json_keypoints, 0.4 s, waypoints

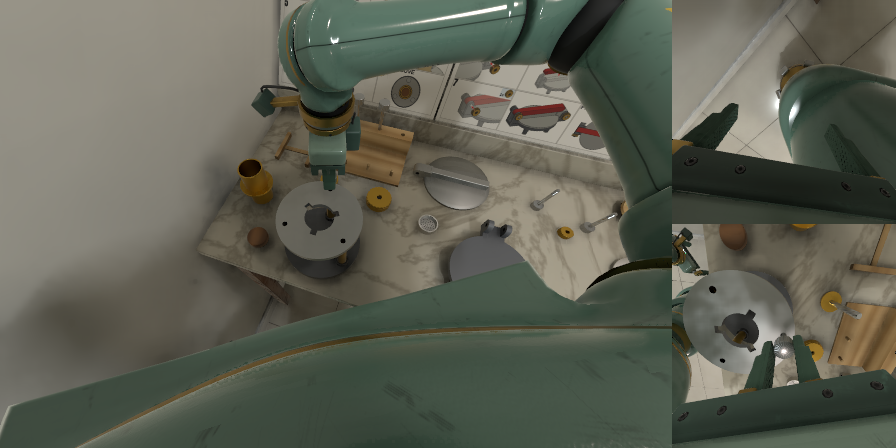R 391 -75 989, 0 0 -100, 97 -24 0, 24. L 118 235 468, 0 0 -100, 0 -100 0, 110. Base. Head -15 64. Camera 127 -16 1350, 42 -11 -90, -26 -97 0
{"right": {"points": [391.9, -74.6, 1108.7, 370.1, -69.3, 988.8, 412.8, -79.9, 988.7]}, "left": {"points": [118.6, 234.7, 588.2, 118.5, 169.7, 468.2, 118.4, 299.7, 468.2]}, "base": [0.0, 0.0, 0.000], "head": [-0.261, 1.116]}

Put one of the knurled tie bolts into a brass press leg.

{"right": {"points": [391.9, -75.1, 1097.7, 374.1, -70.7, 977.7, 409.2, -79.4, 977.7]}, "base": [0.2, -0.1, 0.000], "head": [-0.261, 1.114]}
